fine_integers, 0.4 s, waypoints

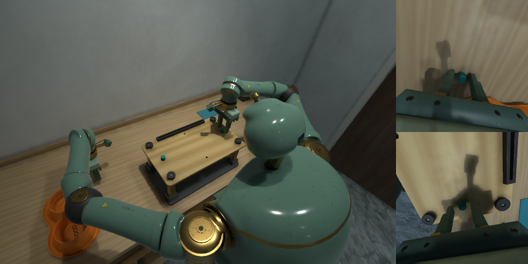R 458 -156 178, 0 0 -100, 100 0 0, 37. L 635 390 22, 0 0 -100, -100 0 0, 34. Base. Camera -14 386 772, 57 -48 -67, -58 -81 8
45817,-15580,17837,22164,22212,-42,3737,63493,39013,2222,-22177,22250,25,3447,0,0,0

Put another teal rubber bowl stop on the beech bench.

45830,-15655,16290,22170,22213,-29,3737,63507,39015,2231,-22179,22246,22,3447,1,0,-1
